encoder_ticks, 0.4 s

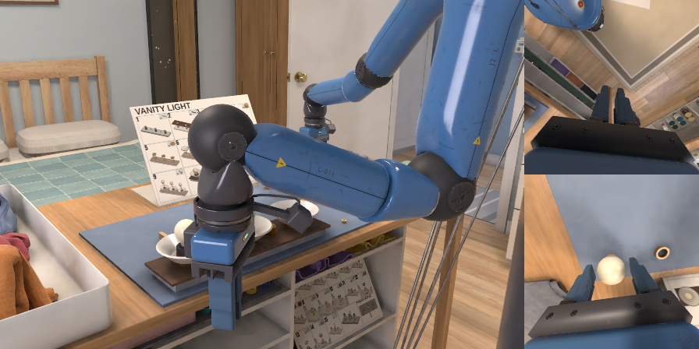R joints 52 36 40 0 -77 -16, 415 -644 854, 0 0 -100, 59 81 0, 62. L joints 35 2 112 0 -114 -35, 370 420 967, 0 0 -100, 0 100 0, 14. Torso joints 788. Base. Camera 199 927 1319, 23 -92 -31, -97 -24 0
2639,2461,2505,2048,1176,1864,62,2450,2071,3317,2050,754,1644,14,788,0,0,2048

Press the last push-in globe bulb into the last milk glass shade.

2639,2469,2479,2049,1195,1864,62,2450,2071,3317,2050,754,1644,14,788,0,0,2048
